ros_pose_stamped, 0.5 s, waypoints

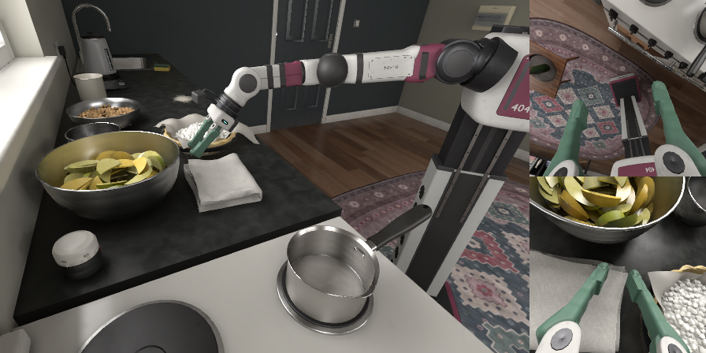R 326 -793 76, 39 -51 -77, -79 -62 1, 30. L 527 -21 306, 0 0 -100, 0 -100 0, 100. Camera 906 -442 398, -82 -23 -52, -30 95 5
right_pose: {position: {x: 0.3264, y: -0.7928, z: 0.0759}, orientation: {x: 0.847, y: -0.409, z: 0.304, w: 0.154}}
right_gripper: {position: 0.0297}
left_pose: {position: {x: 0.5271, y: -0.0209, z: 0.3057}, orientation: {x: -1.000, y: 0.000, z: 0.000, w: 0.001}}
left_gripper: {position: 0.1000}

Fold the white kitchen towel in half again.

right_pose: {position: {x: 0.3291, y: -0.7627, z: 0.1036}, orientation: {x: 0.867, y: -0.420, z: 0.230, w: 0.140}}
left_pose: {position: {x: 0.5273, y: -0.0205, z: 0.3057}, orientation: {x: -1.000, y: 0.000, z: 0.000, w: 0.000}}
